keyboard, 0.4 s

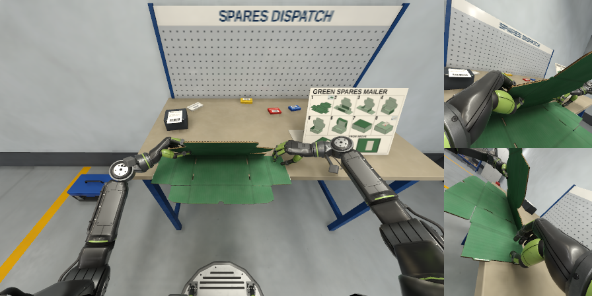R 256 507 425, -40 90 15, -85 -43 31, 24, tips 15 28 124, 21 66 125, 4 67 125, -13 67 122, -28 70 109. L -130 412 396, 91 39 12, -8 45 -89, 0, tips 16 -42 123, 22 -53 125, 6 -55 126, -12 -57 122, -27 -55 110. Base. Head 0 45. Camera 532, 0 71 71, 100 0 0

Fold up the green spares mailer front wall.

R> z17 thumb 0 -1 0 L> r20 w43 k14 q6 l5 middle -1 -1 1 ring 0 -1 1 little 1 -1 0
